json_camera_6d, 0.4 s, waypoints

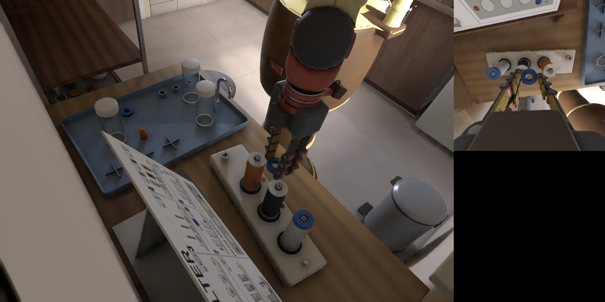R 106 20 629, -9 63 77, -48 -71 52, 38. Base. Camera 720, 8 -63 -77
{"arm": {"position": [0.106, 0.020, 0.629], "rotation": [-0.875, 0.323, -0.361, -0.476, -0.708, 0.521], "gripper": 0.038}, "base": [0.000, 0.000, 0.000]}

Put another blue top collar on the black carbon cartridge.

{"arm": {"position": [0.120, 0.056, 0.645], "rotation": [-0.875, 0.322, -0.361, -0.477, -0.701, 0.530], "gripper": 0.028}, "base": [0.000, 0.000, 0.000]}
